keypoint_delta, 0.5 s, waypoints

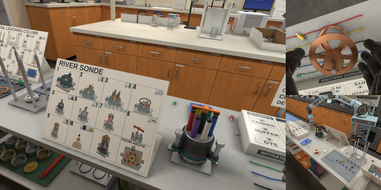R 460 361 225, 0 100 0, -76 0 64, 127, tips 0 -77 176, 30 73 178, 0 74 178, -30 73 178. Base. Camera 480, 3 51 86, 100 -6 0

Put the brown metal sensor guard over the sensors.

R500500500492499507509499493t500506499i500496499m500494500r500496499 B500500500
